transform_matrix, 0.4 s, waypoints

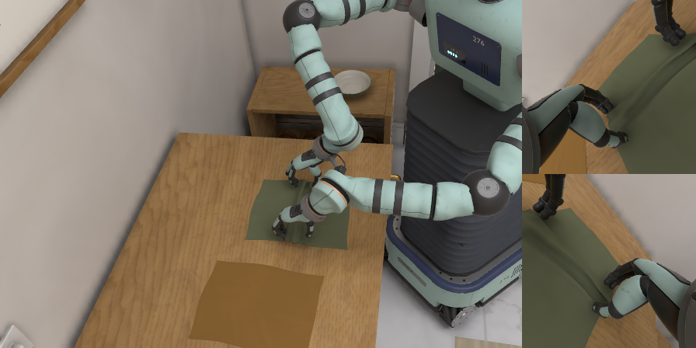R 558 -92 20, 1 -1 -100, 72 -69 2, 35, tips 13 17 104, 17 64 105, 3 66 105. L 667 23 20, 1 -1 -100, -72 69 -2, 46, tips 13 -10 104, 18 -68 105, 3 -69 105. Camera 1005 678 1004, -27 -64 -72, -84 52 -14
right matrix: 0.693 0.721 0.009 0.558 0.721 -0.693 -0.015 -0.092 -0.004 0.017 -1.000 0.020; gripper: 0.035; thumb: 0.013 0.017 0.104; index: 0.017 0.064 0.105; middle: 0.003 0.066 0.105
left matrix: -0.693 -0.721 0.013 0.667 -0.721 0.693 -0.009 0.023 -0.002 -0.016 -1.000 0.020; gripper: 0.046; thumb: 0.013 -0.010 0.104; index: 0.018 -0.068 0.105; middle: 0.003 -0.069 0.105

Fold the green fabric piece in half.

right matrix: 0.690 0.724 0.010 0.558 0.724 -0.690 -0.006 -0.092 0.002 0.011 -1.000 0.008; gripper: 0.037; thumb: 0.013 0.015 0.104; middle: 0.003 0.064 0.105
left matrix: -0.690 -0.724 0.013 0.667 -0.724 0.690 -0.011 0.022 -0.001 -0.017 -1.000 0.008; thumb: 0.013 -0.011 0.104; index: 0.018 -0.069 0.105
